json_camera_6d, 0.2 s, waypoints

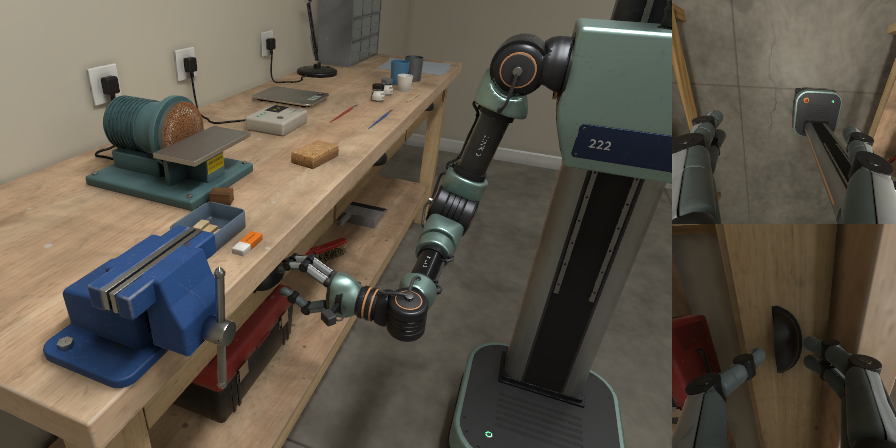R -92 106 907, -92 -22 32, 4 -87 -49, 42, tips 0 -30 146, 12 29 147, -12 29 147. L 772 -43 531, -4 87 48, -92 -22 31, 126, tips 0 75 145, 12 -74 147, -12 -74 147. Camera 577, 4 -87 -48
{"right": {"position": [-0.092, 0.106, 0.907], "rotation": [-0.386, 0.435, -0.813, 0.042, -0.872, -0.487], "gripper": 0.042, "thumb": [0.000, -0.030, 0.146], "index": [0.012, 0.029, 0.147], "middle": [-0.012, 0.029, 0.147]}, "left": {"position": [0.772, -0.043, 0.531], "rotation": [-0.380, 0.434, -0.817, -0.924, -0.218, 0.314], "gripper": 0.126, "thumb": [0.000, 0.075, 0.145], "index": [0.012, -0.074, 0.147], "middle": [-0.012, -0.074, 0.147]}}

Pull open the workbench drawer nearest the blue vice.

{"right": {"position": [-0.109, 0.102, 0.913], "rotation": [-0.386, 0.435, -0.813, 0.040, -0.873, -0.486], "gripper": 0.042, "thumb": [0.000, -0.030, 0.146], "index": [0.012, 0.029, 0.147], "middle": [-0.012, 0.030, 0.147]}, "left": {"position": [0.772, -0.043, 0.531], "rotation": [-0.380, 0.434, -0.817, -0.924, -0.218, 0.314], "gripper": 0.126, "thumb": [0.000, 0.075, 0.145], "index": [0.012, -0.074, 0.147], "middle": [-0.012, -0.074, 0.147]}}
